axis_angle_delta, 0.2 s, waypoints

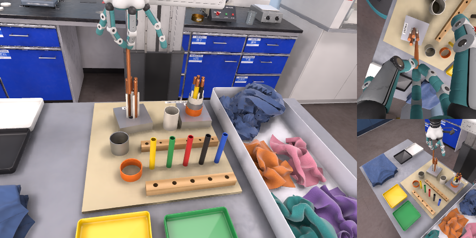R 389 -137 307, 0 0 -100, 91 -41 0, 6, tips 0 -10 146, 90 -29 145, 6 8 147, -7 10 146, -96 -31 142. Camera 995 -156 548, -74 23 -63, 21 97 11

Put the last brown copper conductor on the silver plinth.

position: -0.2 0.2 -0.4; rotation: 0.56 0.83 0.01 0.5; gripper: 0.0; thumb: 0.0 1.4 -0.9; index: 0.0 0.0 0.0; middle: -1.0 -1.0 -0.8; ring: 0.8 -0.9 -0.7; little: 0.0 0.0 0.0
